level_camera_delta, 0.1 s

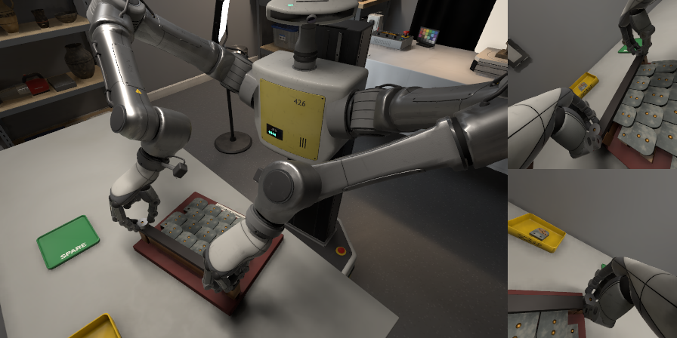R -274 506 433, 0 100 0, -90 0 -44, 17, tips 16 34 133, 26 67 135, 6 67 135, -12 47 60. L -61 508 291, 0 100 1, 90 0 44, 17, tips 16 -34 134, 25 -70 137, 7 -66 135, -11 -47 60. Base. Camera 589, -2 64 77, 100 4 0

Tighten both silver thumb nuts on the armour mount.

R501501500500529500483t500517494i498490497m500493498r500499500 L501500501501531500483t498483494i499515495m499506497r500501500 B500500500
